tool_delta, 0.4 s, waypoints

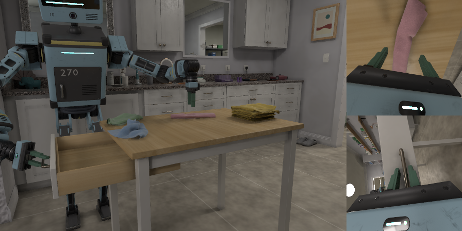R -515 340 874, 95 20 -23, -23 97 -12, 23. L 100 174 1306, 0 100 0, -14 0 99, 83. Base. Camera 1017, 0 18 98, 100 1 0

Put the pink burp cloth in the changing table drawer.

R499503488500500500519 L491499512500500496503 B500500500
